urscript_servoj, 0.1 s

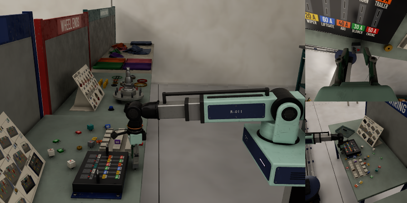R joints 8 84 41 93 0 -84 -22, 634 -83 907, 0 0 -100, 24 -97 0, 42. Torso joints 710. Base. Camera 556 1092 1578, 0 -95 -32, -100 -1 2
servoj([0.1392, 1.4606, 0.041, 0.093, -0.0027, -1.4600, -0.3765])
rq_move(144)
set_torso([0.710])
set_base([0.000, 0.000, 0.0000])

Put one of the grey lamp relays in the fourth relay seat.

servoj([0.1390, 1.4289, 0.042, 0.094, -0.0032, -1.4281, -0.3779])
